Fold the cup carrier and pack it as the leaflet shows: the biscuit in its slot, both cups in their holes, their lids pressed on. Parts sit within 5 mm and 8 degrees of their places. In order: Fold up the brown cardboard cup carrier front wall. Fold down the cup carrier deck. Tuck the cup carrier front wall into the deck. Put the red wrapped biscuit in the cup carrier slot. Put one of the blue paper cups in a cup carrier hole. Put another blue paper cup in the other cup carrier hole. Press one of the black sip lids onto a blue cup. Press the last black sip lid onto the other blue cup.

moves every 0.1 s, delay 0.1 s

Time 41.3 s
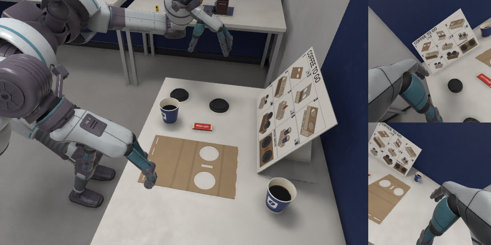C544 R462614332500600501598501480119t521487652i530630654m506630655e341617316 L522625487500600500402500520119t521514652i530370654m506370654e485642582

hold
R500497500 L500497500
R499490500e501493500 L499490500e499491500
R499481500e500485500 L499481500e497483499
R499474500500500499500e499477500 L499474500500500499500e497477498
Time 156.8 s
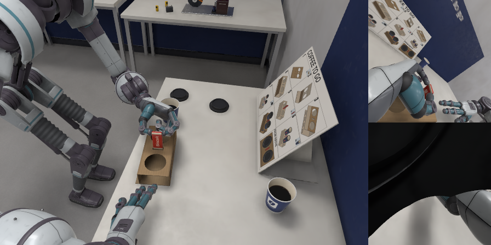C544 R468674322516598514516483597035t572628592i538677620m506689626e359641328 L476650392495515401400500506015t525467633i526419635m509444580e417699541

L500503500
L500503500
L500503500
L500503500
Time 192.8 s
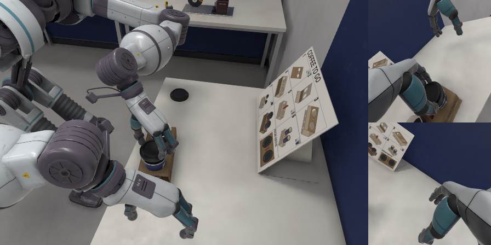C544 R484634314500600501598501480098t521499653i530617654m505617655e345595315 L474646377500600499418501557063t522485653i530403654m506400655e487609502

hold
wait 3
L500504500e501496500
L500507500e502492500
L500508499e502490500
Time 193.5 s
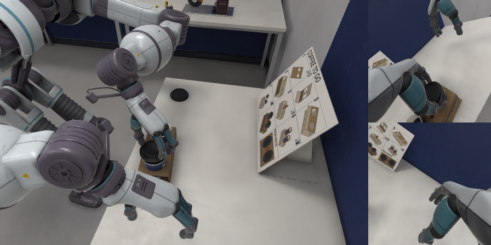C544 R484634314500600501598501480098t521499653i530617654m505617655e345595315 L474646377500600499418501557063t522485653i530403654m506400655e487608502

L500507499e501491500
L500507499e500496500
L500508500e500501500
L499507500
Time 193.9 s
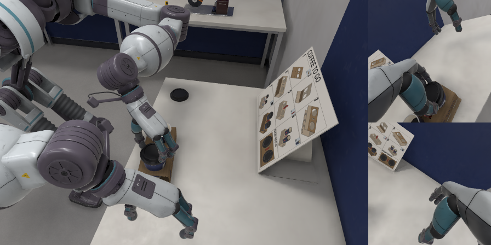C544 R484634314500600501598501480098t521499653i530617654m505617655e345595315 L474649377500600499418501557063t522485653i530403654m506400655e487605502

L500506500
L500506500
L500508500
hold
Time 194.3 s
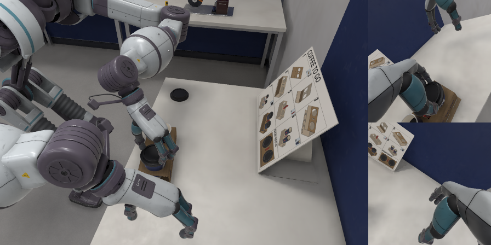C544 R484633314500600501598501480098t521499653i530617654m505617655e345596315 L474651377501600499418501557063t521485653i530403654m506400655e487606502

hold
hold
hold
L499505500t501493500i500504500m500503500
L500502500t500501500i500501500m500501500
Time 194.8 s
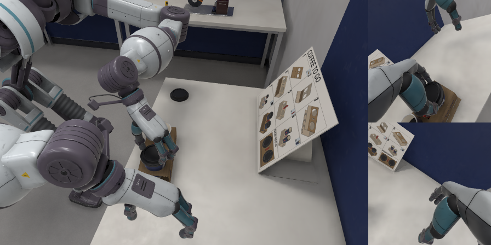C544 R484634314500600501598501480098t521499653i530617654m505617655e345596315 L474651377501600499418501557063t521485653i530403654m506400655e487606502

L500501500i500499500m500499500
L500499500t500501500
Lt500501500i500499500m500498500
L499497500t500501500i500499500m500498500
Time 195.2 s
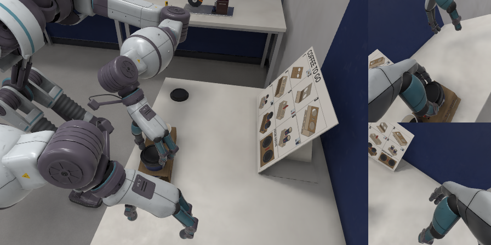C544 R484634314500600501598501480098t521499653i530617654m505617655e345596315 L474651377500600499418501557066t521487653i530402654m506400655e487606502

L499493500t500505500i500494500m500495500e501489499
L499487501t500501500i500496500m500498500e502481500
L501479502t500503500i500494500m500496500e503478501
L501476505t500505500i500493500m500494500e504475503
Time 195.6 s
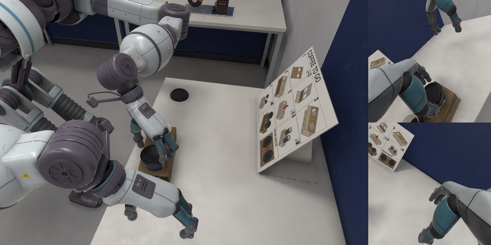C544 R484634314500600501598501480098t521499653i530617654m505617655e345595315 L474648377500600499418501557073t521490653i530397655m505396655e488602502

L503481514501501500500t500508500i500490500m500491500e506479513
L505489525501503500500t500506500i500493500e508489526
L506496539500504501500e510499541
L507500548500505501500e511502551
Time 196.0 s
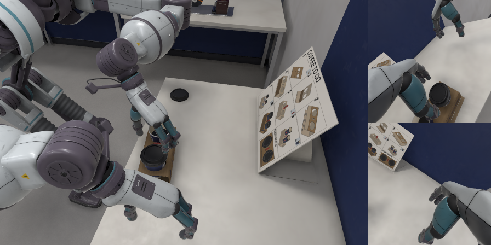C544 R484634314500600501598501480098t521499653i530617654m505617655e345595315 L475641382501600500419501559088t521496653i530388655m505388655e490594508

L509500552500505500500e509502556
L509500553500505500500e507502558
L509499554500505501500e503501560
L509501554501505501500e500502561
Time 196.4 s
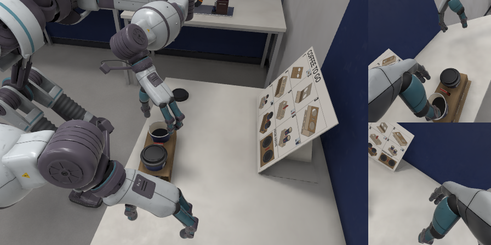C544 R484633314500600501598500480098t521499653i530617654m505617655e345595315 L478640403501600499423502564090t521497653i530387655m505387655e494595530

L509499554501505501500e497500561
L508501554501506501500e494501562
L509501554501506501500e490501562
L510501554501505500500e487500562
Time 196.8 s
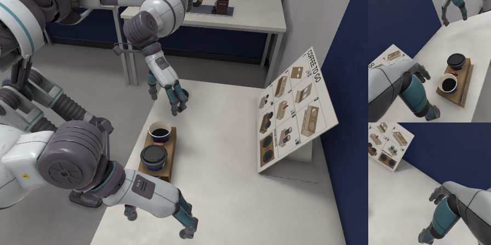C544 R484634314500600501598501480098t521499653i530617654m505617655e345595315 L481641423501600499428501569090t521497653i530387655m505387655e493596556

L509502554500505501500e483500562
L508502554500505501500e479500562
L509501554500505501500e475498561
L510501554501505500500e472498560
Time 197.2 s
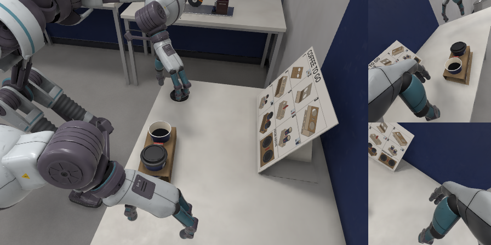C544 R484634314500600501598500480098t521499653i530617654m505617655e345596315 L485641448500600499434501575090t521497653i530387655m505387655e486596582

L509502554501505501500e468498558
L508504552500505501500e465498555
L508514546500505501500e466503548
L507525539501505500500e470508538
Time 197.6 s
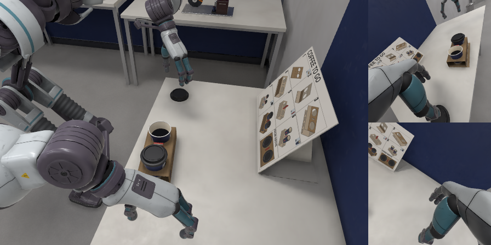C544 R484634314500600501598500480098t521499653i530617654m505617655e345595315 L489642470500600499440501580090t521497653i530387655m505387655e473595607

L506533526e479512524
L504536514500502501500e487514513
L502528504
L501518501500501500500
